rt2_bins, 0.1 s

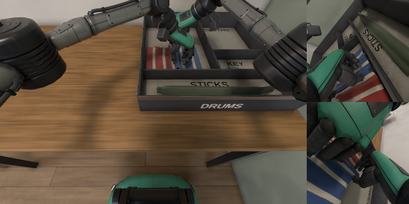R 742 -107 66, 36 0 -93, -6 100 -2, 19, tips 15 31 124, 21 64 126, 4 65 126, -12 65 122, -27 67 110. L 606 -110 58, 9 0 -100, 0 100 0, 21, tips 15 -29 124, 21 -65 125, 4 -65 125, -13 -65 122, -28 -68 110. Base. Head 0 43. Camera 180 0 390, 55 0 -83, 0 -100 0

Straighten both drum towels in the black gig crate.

0 128 128 126 128 128 128 199 128 128 128 128 128 128 128 128 128 128 128 128 128 128 128 128 128 126 128 128 128 199 128 128 128 128 128 128 128 128 128 128 128 128 128 128 128 128 128 128 128 128
